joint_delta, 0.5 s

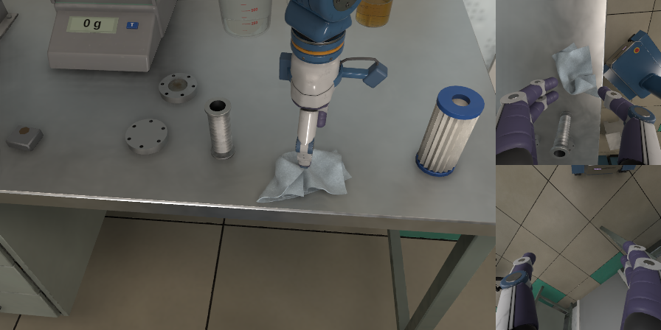R joints 117 0 66 0 -50 -90, 659 -225 92, 0 0 -100, 0 100 0, 126, tips 0 -75 146, 12 74 147, -12 74 147. L joints 128 7 90 -8 -37 39, 582 270 93, 1 0 -100, -78 -62 0, 60, tips 0 38 146, 12 -38 147, -12 -38 147. Torso joints 783. Camera 252 -32 565, 38 52 -77, 78 -63 -4

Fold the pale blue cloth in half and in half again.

R500500499500500500500 L480502474504486280474t500484498i500514499m500513499
